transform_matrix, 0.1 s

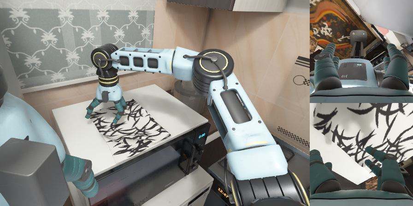R 462 -532 61, -3 -1 -100, -100 -6 3, 92, tips 19 -92 115, 19 17 131, -19 16 132, -19 -81 122. L 343 -64 282, 0 0 -100, 0 -100 0, 112, tips 19 66 131, 19 -66 131, -19 -66 131, -19 66 131. Camera 254 -27 458, 10 -85 -53, -98 -16 7
right matrix: 0.061 -0.998 -0.025 0.462 -0.998 -0.061 -0.008 -0.532 0.007 0.026 -1.000 0.061; gripper: 0.092; thumb: 0.019 -0.092 0.115; index: 0.019 0.017 0.131; middle: -0.019 0.016 0.132; ring: -0.019 -0.081 0.122
left matrix: 1.000 0.002 -0.003 0.343 0.002 -1.000 0.000 -0.064 -0.003 0.000 -1.000 0.282; gripper: 0.112; thumb: 0.019 0.066 0.131; index: 0.019 -0.066 0.131; middle: -0.019 -0.066 0.131; ring: -0.019 0.066 0.131

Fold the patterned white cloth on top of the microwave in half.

right matrix: -0.350 -0.937 0.000 0.455 -0.937 0.350 0.000 -0.564 0.001 0.000 -1.000 0.061; gripper: 0.093; ring: -0.019 -0.086 0.120
left matrix: 1.000 0.002 -0.002 0.343 0.002 -1.000 -0.001 -0.064 -0.002 0.001 -1.000 0.282
